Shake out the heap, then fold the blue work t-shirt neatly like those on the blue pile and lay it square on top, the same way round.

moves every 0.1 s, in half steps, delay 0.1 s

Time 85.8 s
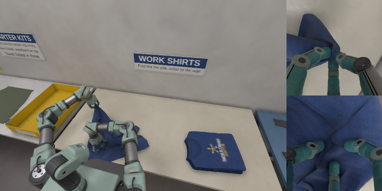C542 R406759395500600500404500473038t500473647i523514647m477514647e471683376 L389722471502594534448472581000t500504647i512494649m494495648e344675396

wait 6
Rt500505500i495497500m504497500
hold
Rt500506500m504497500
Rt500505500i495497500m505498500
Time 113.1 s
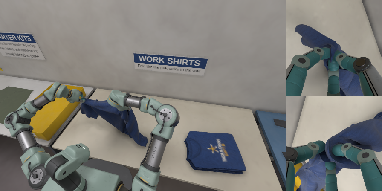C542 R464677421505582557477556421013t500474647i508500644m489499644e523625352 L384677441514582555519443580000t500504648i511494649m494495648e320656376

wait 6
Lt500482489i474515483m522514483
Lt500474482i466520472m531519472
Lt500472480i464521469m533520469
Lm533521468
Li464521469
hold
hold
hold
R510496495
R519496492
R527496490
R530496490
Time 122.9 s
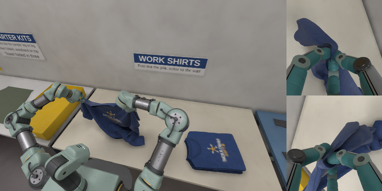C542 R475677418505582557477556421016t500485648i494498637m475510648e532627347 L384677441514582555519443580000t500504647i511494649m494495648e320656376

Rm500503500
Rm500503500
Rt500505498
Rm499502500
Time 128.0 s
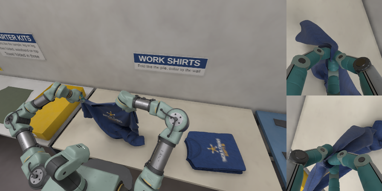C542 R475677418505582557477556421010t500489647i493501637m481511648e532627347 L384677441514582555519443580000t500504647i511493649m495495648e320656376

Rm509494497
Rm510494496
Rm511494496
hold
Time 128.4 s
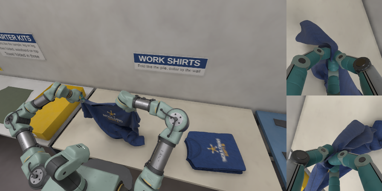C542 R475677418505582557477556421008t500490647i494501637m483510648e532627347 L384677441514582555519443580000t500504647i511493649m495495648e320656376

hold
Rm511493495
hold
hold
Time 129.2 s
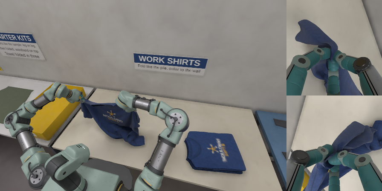C542 R475677418505582557477556421008t500489647i494501638m484509648e532627347 L384677441514582555519443580000t500504647i511493649m495495648e320656376

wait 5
R514460492507500500500 L513460494507500500500
R525424489514500499500 L525424489515500498500
R536390487522500499500 L534390486522500495500
R538378483524500498500 L538376483525500494500
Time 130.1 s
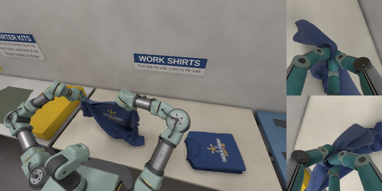C542 R477671418505580560477560423008t500489647i494501638m484509648e533625345 L386671441515580559519439577000t500504647i511493649m495495648e321655376

R538374483526500499500 L538372483525500494500
R536374487527500498500 L536372487525500494500
R535374488527500498500 L533374487525500494500
R533374487525500497500 L533374487525500494500
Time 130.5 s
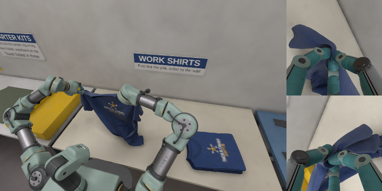C542 R483652416505571570477570432007t500489647i494501637m484509648e537619336 L392652439517571568517429569000t500504647i511493649m495495648e325647377

R532374486524500498500 L531372488526500495500
R530374485524500498500 L529372487526500495500
R529372487524500498500 L527372486524500496500
R528372489523500497500 L526372488522500495500
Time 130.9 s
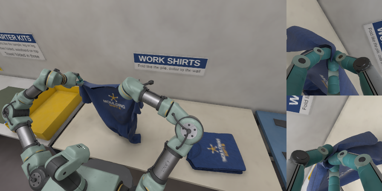C542 R487633415506561579478578441007t500489648i494501637m484509648e538615328 L396633438519561577515420559000t500504647i511493649m495495648e329638376

R527372490522500499500 L525372489519500495500
R524372491520500498500 L522372490519500495500
R522370490520500498500 L522372490519500495500
R521370489520500498500 L521370489518500497500
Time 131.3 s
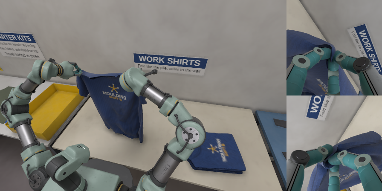C542 R491613414506552585479584450007t500489648i494501637m484509648e537611322 L400613437521552583512415551000t500504647i511493649m495495648e336629374

R521370489519500500500 L521370489518500497500
R520370491519500500500 L518370490518500497500
R517370491519500500500 L518370490519500495500
R516388496517502499500 L516388496518500494500
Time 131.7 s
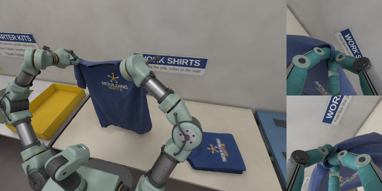C542 R494593413506544590480589458007t500489648i494501637m484509648e533606319 L403593436522544587511410543000t500504647i511493649m495495648e343619371

R518482520514502499500e505506508 L518480520514500497500
R520584545 L519582546
R517618550 L514618550
R509584531 L508582533
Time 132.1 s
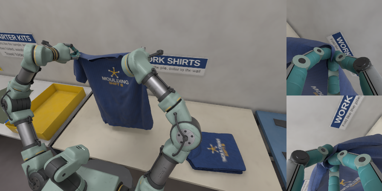C542 R497591416507537592480591465007t500489648i494501637m484509648e532605319 L406591439523538590509407536000t500504647i511493649m495495648e347617371

R493470473 L493470473
R479370410 L478370412
R476352397 L476352397
R482402426 L484402425
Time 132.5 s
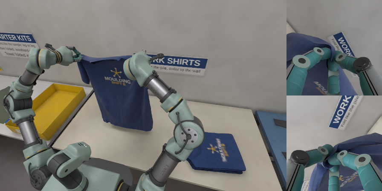C542 R497588415507537593480591465007t500489648i494501637m484509648e535607318 L405588438523538590509407536000t500504647i511493649m495495648e345619372

R504524509 L505524508
R523626586 L523626586
R527646603m511494495 L526646604
R515596568 L518596567
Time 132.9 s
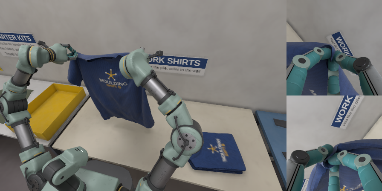C542 R496590414508537593480592465007t500489648i494501637m484509648e532605317 L405590436523537590509407536000t500504647i511493649m495495648e346616370

R494470480 L496470479
R477364402 L476364401
R473346386 L473346386
R482400421 L482400421
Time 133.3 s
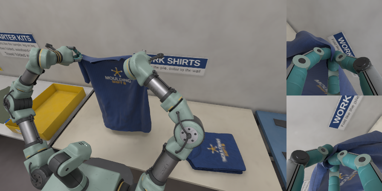C542 R497588415507537593480591465007t500489648i494501637m484509648e535607319 L405588437523537590509407536000t500504647i511493649m495495648e345619372

R502518504 L504518505
R521614578 L521612578
R524630592 L522630591
R514584558 L515582556
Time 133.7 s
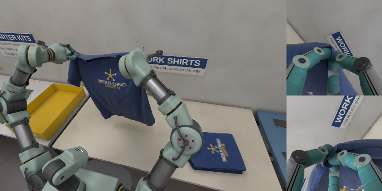C542 R496589413507537593480591465007t500489648i494501637m484509648e532605317 L405589435522537590509407536000t500504647i511493649m495495648e346615369

R499472497 L500472496
R488378446 L487378448
R486364438 L487364441
R490408459 L492406460
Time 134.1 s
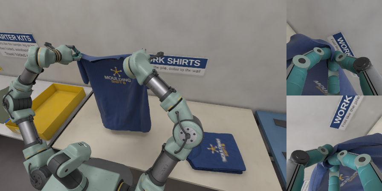C542 R497587416507537593480591465007t500489648i494501637m484509648e534607319 L405587438523537590509407536000t500504647i511493649m495495648e345618371

hold
hold
hold
R502498501
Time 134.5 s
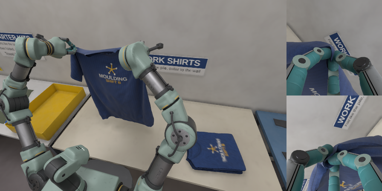C542 R496580413507537592480591465007t500489648i494501637m484509648e527602318 L405579436523538590509407536000t500504647i511493649m495495648e351612367

hold
hold
hold
hold
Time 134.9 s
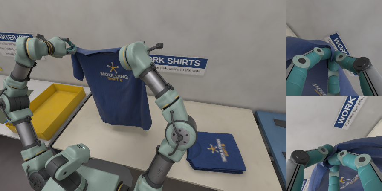C542 R496579412507537593480591465007t500489648i494501637m484509648e528602318 L405579435523537590509407536000t500504647i511493649m495495648e350611367

hold
R502500504 L500502504
hold
hold
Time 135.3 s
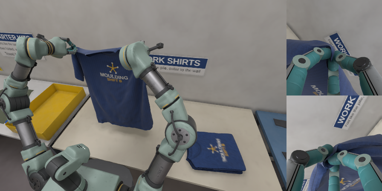C542 R496579413507537593480591465007t500489648i494501637m484509648e528602318 L405580436523537590509407536000t500504647i511493649m495495648e350612367

L499496495
hold
R500498496
hold
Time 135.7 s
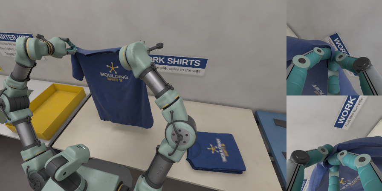C542 R496579413507537593480591465007t500489648i494501637m484509648e528602318 L405579436523537590509407536000t500504647i511493649m495495648e350612367

hold
hold
hold
hold
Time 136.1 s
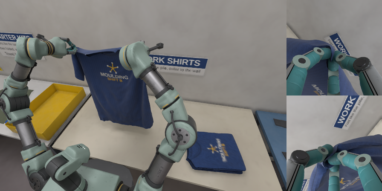C542 R496579413507537593480591465007t500489648i494501637m484509648e528602318 L405580436523537590509407536000t500504647i511493649m495495648e350612367

hold
hold
hold
hold
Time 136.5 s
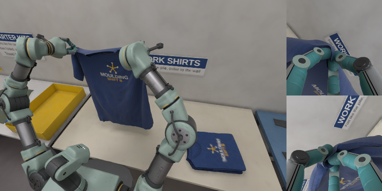C542 R496579413507537593480591465007t500489648i494501637m484509648e528602318 L405579436523537590509407536000t500504647i511493649m495495648e350612367

hold
hold
hold
hold
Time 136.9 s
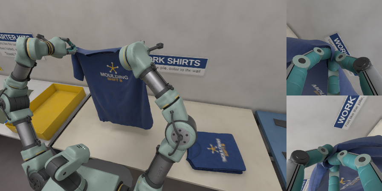C542 R496579413507537593480591465007t500489648i494501637m484509648e528602318 L405579436523537590509407536000t500504647i511493649m495495648e350612367

hold
hold
hold
hold
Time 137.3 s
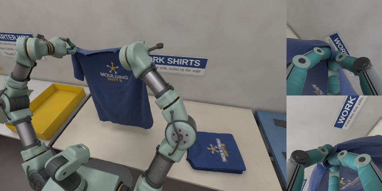C542 R496579413507537593480591465007t500489648i494501637m484509648e528602318 L405579436523537590509407536000t500504647i511493649m495495648e350612367

hold
hold
hold
hold
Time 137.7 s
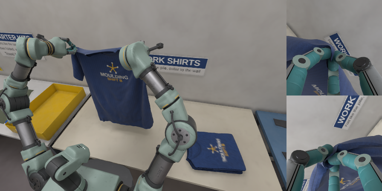C542 R496579413507537593480591465007t500489648i494501637m484509648e528602318 L405579436523537590509407536000t500504647i511493649m495495648e350612367

hold
hold
hold
hold
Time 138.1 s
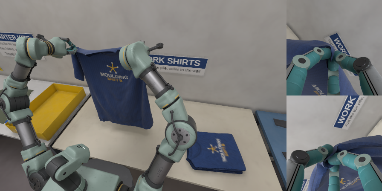C542 R496579413507537593480591465007t500489648i494501637m484509648e528602318 L405579436523537590509407536000t500504647i511493649m495495648e350612367

hold
hold
hold
hold
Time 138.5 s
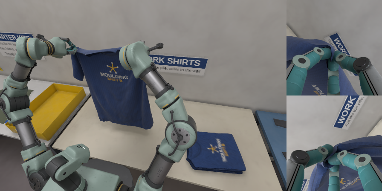C542 R496579413507537593480591465007t500489648i494501637m484509648e528602318 L405579436523537590509407536000t500504647i511493649m495495648e350612367

hold
hold
hold
hold
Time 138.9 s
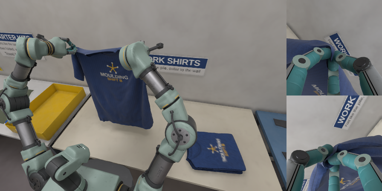C542 R496579413507537593480591465007t500489648i494501637m484509648e528602318 L405579436523537590509407536000t500504647i511493649m495495648e350612367

hold
hold
hold
hold
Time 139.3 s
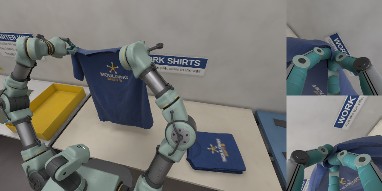C542 R496579413507537593480591465007t500489648i494501637m484509648e528602318 L405579436523537590509407536000t500504647i511493649m495495648e350612367

hold
B500501500
B502508500
B505520500
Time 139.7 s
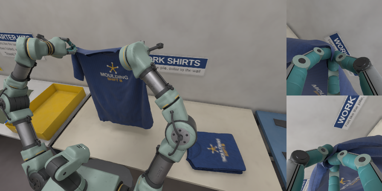C542 R496579413507537593480591465007t500489648i494501637m484509648e527602318 L405579436523537590509407536000t500504647i511493649m495495648e350612367

B509533500
B512544501
B515553501
R489498503498500499500 B516559501
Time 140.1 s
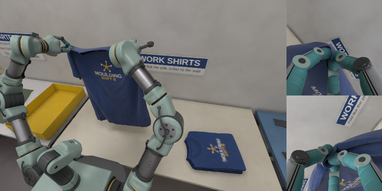C542 R484579420507537593480591465007t500489648i494501637m484509648e516602324 L392579443522537590509407536000t500504647i511493649m495495648e339612373

B517562500
B517563501
B516560501
B515555501
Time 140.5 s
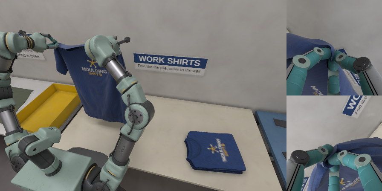C542 R460580434507538592480591464007t500489648i494501637m484509648e495602337 L368580456522537590509407536000t500504647i511493649m495495648e317612386

B513547500
B510538500
B507526500
B503513500
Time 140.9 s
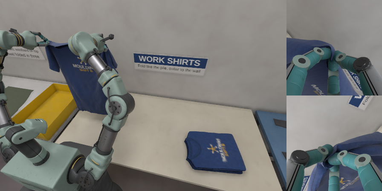C542 R442580444507538592480591464007t500489648i494501637m484509648e477602347 L351580466523538590509407536000t500504647i511493649m495495648e299612395

hold
hold
R504496493
hold
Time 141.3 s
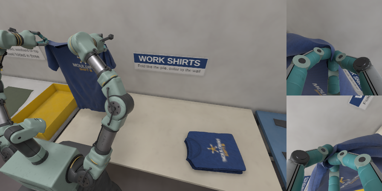C542 R443579442507537593479591465007t500489648i494501637m484509648e475603348 L352579465522537590510407536000t500504647i511493649m495495648e297611397

hold
hold
hold
hold
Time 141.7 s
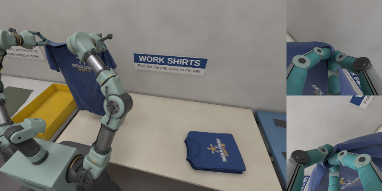C542 R441580444507538592480591464007t500489648i494501637m484509648e473602349 L350580466522537590509407536000t500504647i511493649m495495648e296612397

hold
hold
hold
hold
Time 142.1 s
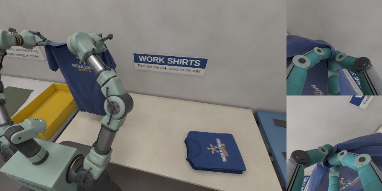C542 R442579443507538592480591464007t500489648i494501637m484509648e474602348 L351579466522537590509407536000t500504647i511493649m495495648e296612397

hold
hold
hold
hold
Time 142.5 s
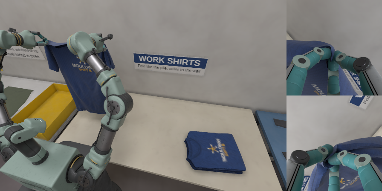C542 R442579444507538592480591464007t500489648i494501637m484509648e474602348 L350580466522537590509407536000t500504647i511493649m495495648e296612397

hold
hold
hold
hold
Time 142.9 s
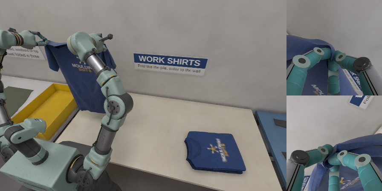C542 R442579443507538592480591464007t500489648i494501637m484509648e474602348 L351579466522537590509407536000t500504647i511493649m495495648e296612397

hold
hold
hold
hold
